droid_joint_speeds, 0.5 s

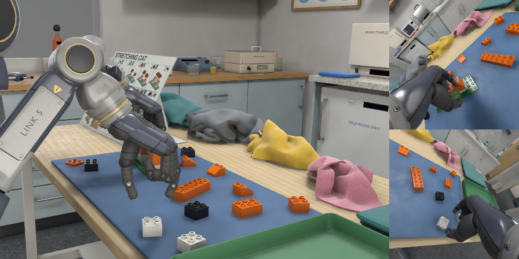R joints -35 -5 22 142 -18 -105 24, 332 -208 84, 0 0 -100, 93 -36 0, 27, tips 15 18 124, 15 76 125, 6 44 75, -10 40 66, -22 39 60. L joints 4 21 -31 117 -2 -99 20, 449 75 87, 2 -1 -100, -99 12 -2, 24, tips 15 -19 125, 15 -73 125, 6 -43 74, -10 -40 66, -21 -39 60. Torso joints 534. Base. Camera 44 -829 338, 50 84 -22, 86 -51 2

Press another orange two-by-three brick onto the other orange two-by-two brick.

[0.00, 0.00, 0.00, 0.00, 0.00, 0.00, 0.00, 0.71, 0.000, 0.000, 0.000, 0.000, 0.000, 0.000, 0.000, 0.000, 0.000, 0.000, 0.000, 0.000, 0.000, 0.000, 0.000, 0.00, -0.02, 0.00, -0.01, -0.01, 0.02, 0.00, 0.74, 0.000, 0.000, 0.000, 0.002, -0.004, 0.000, 0.000, 0.000, 0.000, 0.000, 0.000, 0.000, 0.000, 0.000, 0.000, 0.000, 0.000, 0.000, 0.000]
